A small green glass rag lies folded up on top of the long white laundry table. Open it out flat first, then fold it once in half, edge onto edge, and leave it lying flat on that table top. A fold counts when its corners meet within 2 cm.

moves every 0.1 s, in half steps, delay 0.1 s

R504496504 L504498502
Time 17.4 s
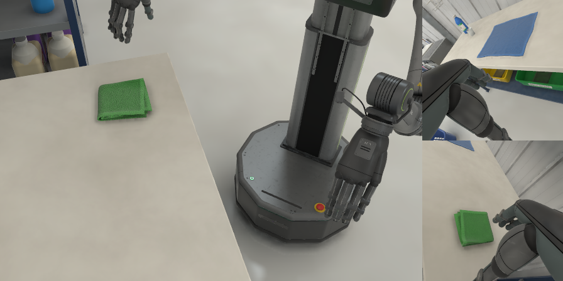C548 R451733574500600500451500413114t518487647i525624648m505625649r485625645l467623622e454650678 L580732417500600500550500587114t518513647i525376648m505376649r485375645l467377622e642735480

Rm500498500
Ri497500500m500477498r500488501l500497501
Ri495500500m500448482r500451492l502474508
Ri494500499m502437454r502431465l507437495
Rm503456450r503443437l509430461
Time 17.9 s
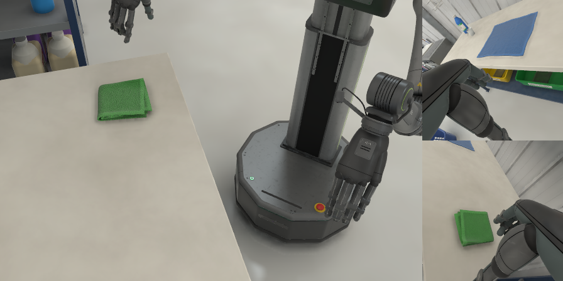C548 R451733574501600500451500413097t518487647i521623648m504582638r485588641l468604629e454650678 L580732417500600500549500587114t518513647i525376648m505376649r485375645l467377622e642735480

Ri498502499m502482466r503475446l506456446
Rl501489459
R502496504m500499493l500501485
Ri499500500m500500494r500500498l500501494 L502498500
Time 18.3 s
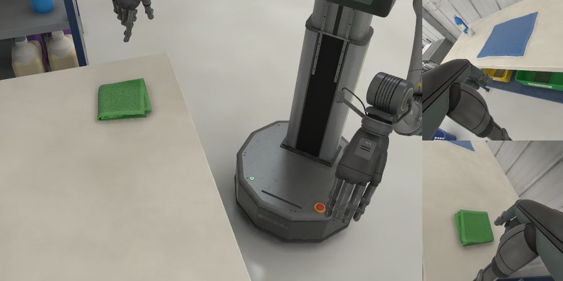C548 R452733574501600500451500413081t518487647i518621649m507551593r488548580l474545575e454650678 L580732417500600500549500587114t518513647i525376648m505376649r485375645l467377622e642735480

R500500498500496500500t500503501i500496500l501501496
R500508486500492500500t500507501i500493500
R501514476500486500500t500510501i500491500
R503520468500484500500t500511500i500491500
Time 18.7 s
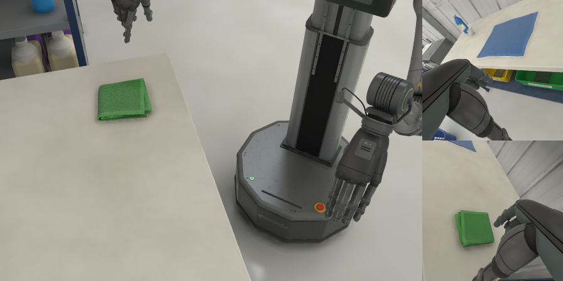C548 R451733573501600500453500412072t518493648i518614649m507552588r488548578l475546571e453655679 L580732417500600500549500587114t518513647i525376648m505376649r485375645l467377622e642735480

R503524460500480502500t500510500i500490500
R504530448500476502500t500510500i500490500
R502534440500470500500t500510500i500490500
R502542430500466500500t500511500i500489500
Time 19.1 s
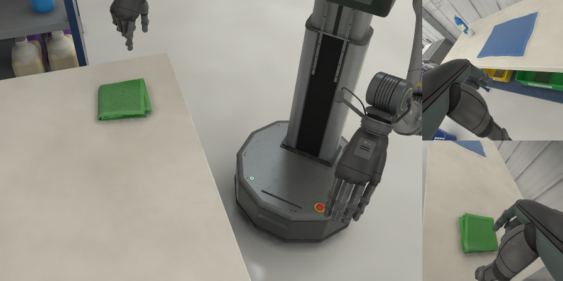C548 R451738566500600500464500407053t518506648i518601649m507552588r488548578l475546571e454682677 L580732417500600500549500587114t518513647i525376648m505376649r485375645l467377622e642735480

R503548420500460500500t500510500i500489500
R503554412500458502500t500510500i500489500
R501556406498454502500t500510500i500490500
R503560410498456502500t500510500i500495500
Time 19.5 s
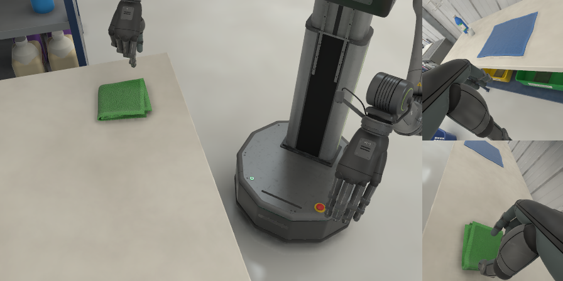C548 R450747553500600501485501401033t518519648i518587649m507551588r488548578l475546571e457710663 L580732417500600500549500587114t518513647i525376648m505376649r485375645l467377622e642735480

R503560416498460502500t500510500i500495500
R502562432500468502500t500501499i500496499
R502562448500476500500t500509498i501485497m500500498r500501498l500500498
R501562462500482500500t500502500i500497500m500500501r500501500l500500501
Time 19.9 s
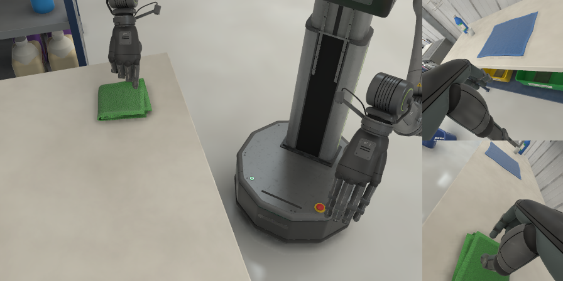C548 R450757539500600500507500400021t518528648i518581649m507551588r488548578l475546571e463729644 L580732417500600500549500587114t518513647i525376648m505376649r485375645l467377622e642735480

R499560474498488502500t500502501i499501501r500500501l500500501
R501546482t500501500i499501500m500501501
Rt501511497i501489497m500501497r500500498l501501498
R502510498500498500500t500501500i500501500m500501500r500499500l501500500
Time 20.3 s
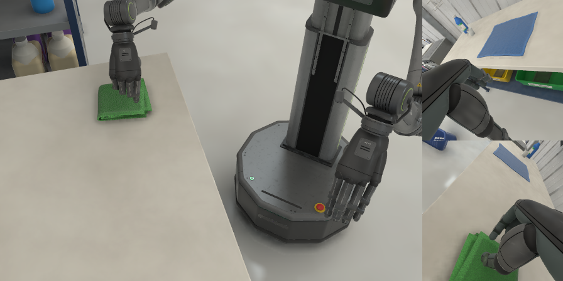C548 R450767534500600500514500401014t518532648i518577648m507552588r488548579l474546571e468736637 L580732417500600500549500587114t518513647i525376648m505376649r485375645l467377622e642735480

Rm500500501r500500501
R502498500500500500500r500500501
hold
hold
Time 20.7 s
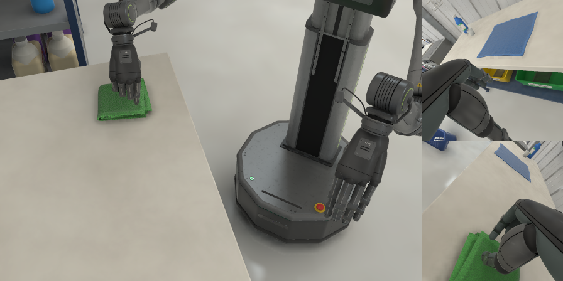C548 R450768534500600500514500401015t518532648i518578649m507552588r488548579l475546571e469737636 L580732417500600500549500587114t518513647i525376648m505376649r485375645l467377622e642735480

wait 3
R504496502
hold
R504494502
R504496502
hold
hold
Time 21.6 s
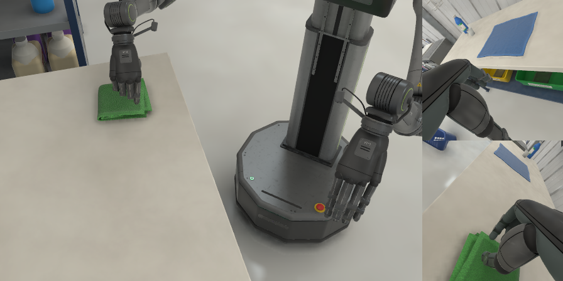C548 R450767534500600500514500401015t518532648i518578649m507552588r488548579l475546571e469737636 L580732417500600500549500587114t518513647i525376648m505376649r485375645l467377622e642735480

R502500500t500498500i500503500
R502512498
R500524496
R500532494
R500530494
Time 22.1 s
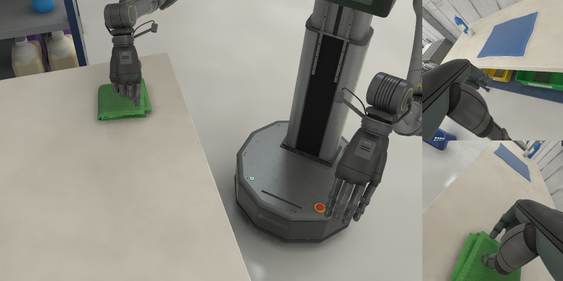C548 R450769534500600500514500401018t518531648i518581649m507552588r488548579l475546571e470738636 L580732417500600500549500587114t518513647i525376648m505376649r485375645l467377622e642735480

R500522496
hold
R502504500
hold
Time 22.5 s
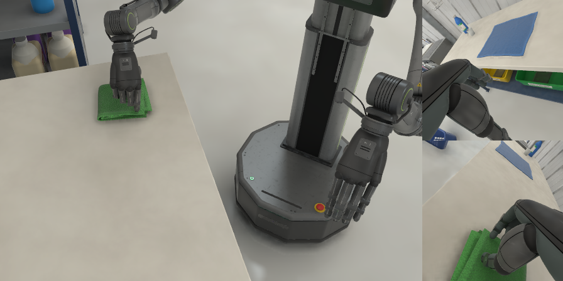C548 R449774533500600500514500401018t518531648i518581649m507552588r488548579l475546571e472740634 L580732417500600500549500587114t518513647i525376648m505376649r485375645l467377622e642735480

R502500500
R502500500
hold
R506500496500498500500
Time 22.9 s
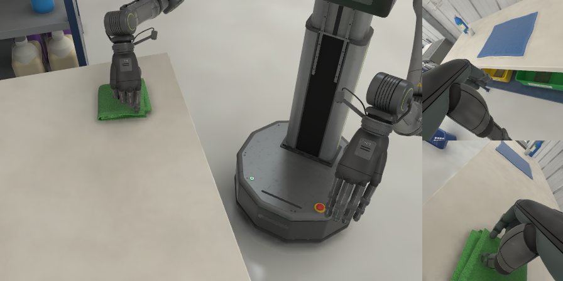C548 R449774533500600500514500401018t518530648i518581649m507552588r488548579l475546571e472741634 L580732417500600500549500587114t518513647i525376648m505376649r485375645l467377622e642735480

R517500477500496500500
R528502453500492500500
R540502427500488500500
R549502414500486500500
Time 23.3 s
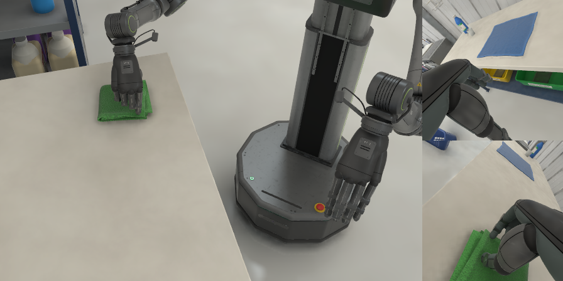C548 R451775530500600500516500401019t518530648i518581649m507552588r488548579l475546571e473742630 L580732417500600500549500587114t518513647i525376648m505376649r485375645l467377622e642735480

R553500406500484500500 L504500500
R555500406500484500500
R555498406500484502500
R555498406500484502500
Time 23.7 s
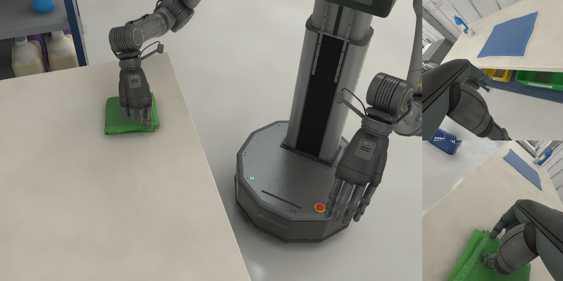C548 R459775515501600500525500403019t518530648i518581649m507552588r488548579l475546571e479747613 L580733417500600500549500587114t518513647i525376648m505376649r485375645l467377622e642735480

R553498406500484500500
R553498406500484500500
R553500406500484500500i499500500
R553500406498484500500
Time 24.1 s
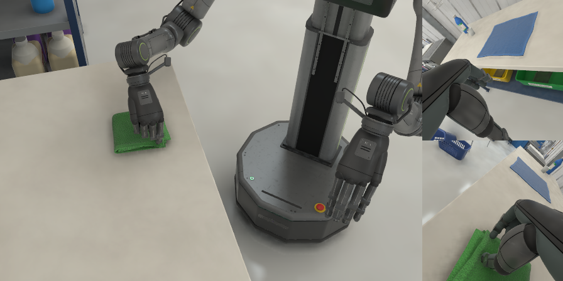C548 R467775499500600501533501406019t518530648i519581649m507552588r488548579l475546571e486747596 L580733417500600500549500587114t518513647i525376648m505376649r485375645l467377622e642735481

R553500406498484500500
R553498406498484502500i499501501
R553498406498484502500
R553498406498484502500t501501500
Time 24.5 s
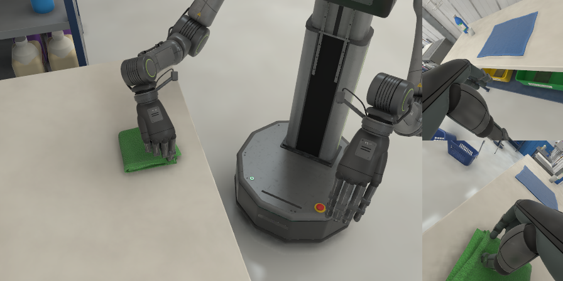C548 R476776483500600501542500409019t518530648i518581649m507552588r488548579l475546571e492745579 L580733417500600500549500587114t518513647i525376648m505376649r485375645l467377622e642735481

R553500406500484500500i500499500
R553500406500484500500
R553498406498484500500t500501500
R553498408498484500500
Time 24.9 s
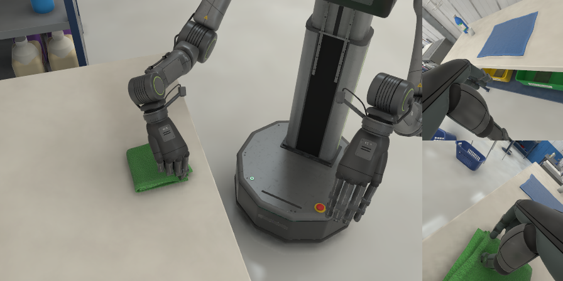C548 R484776467500600501550501414019t519530648i517582650m507552588r488548579l475546571e498738564 L580733417500600500549500587114t518513647i525376648m505376649r485375645l467377622e642735481

R553498408498486500500
R551498410498486500500t499502500i500499499
R547498419498486502500
R540498433498488502500
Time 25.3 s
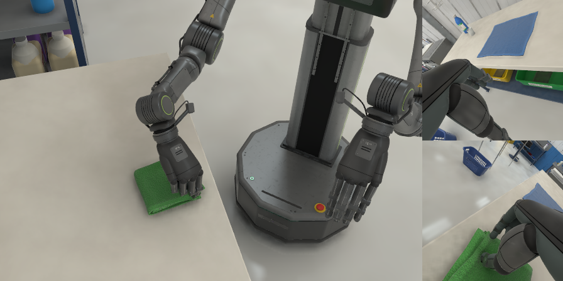C548 R493776451500600501558501418019t518530648i518581649m507552588r488548579l475546571e502727548 L580733417500600500549500587114t518513647i525376648m505376649r485375645l467377622e642735481

R525498459
hold
hold
Rt500501500
